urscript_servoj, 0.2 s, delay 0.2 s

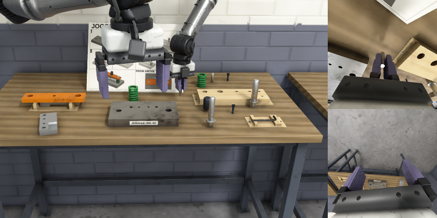R joints 52 20 -50 77 49 -102 39, 602 -154 388, 0 0 -100, 0 -100 0, 94. L joints -48 30 -38 102 -16 -49 56, -77 212 69, 0 0 -100, 0 100 0, 11. Torso joints 711. Base. Camera 1181 -300 636, -85 30 -44, 32 95 2
servoj([0.9116, 0.3504, -0.8706, 1.3368, 0.8572, -1.7777, 0.6843]) # right
rq_move(0) # right
servoj([-0.8447, 0.5208, -0.6673, 1.7760, -0.2706, -0.8562, 0.9817]) # left
rq_move(226) # left
set_torso([0.711])
set_base([0.000, 0.000, 0.0000])

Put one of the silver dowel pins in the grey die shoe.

servoj([0.9115, 0.3500, -0.8709, 1.3359, 0.8568, -1.7770, 0.6841]) # right
servoj([-0.7988, 0.3489, -0.7505, 1.8396, -0.3670, -1.0630, 0.9468]) # left
rq_move(255) # left
